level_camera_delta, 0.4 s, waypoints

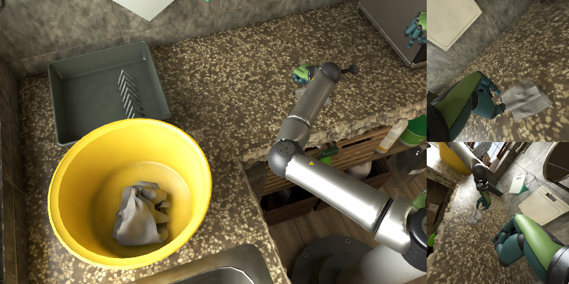R 630 847 880, -26 97 5, -96 -26 12, 0, tips 22 44 81, 17 47 124, 6 43 74, -10 41 67, -22 39 60. L 323 1009 841, -1 100 4, 23 4 -97, 12, tips 15 -28 125, 15 -66 125, 6 -43 75, -10 -40 66, -21 -39 59. Camera 1073, -1 86 52, 100 1 0

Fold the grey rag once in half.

R500500500500500501500t500500500i500501500m500500500r500500500l500500501 L513508503500499500488t502486497i502512497m500500497r500500498l500500498
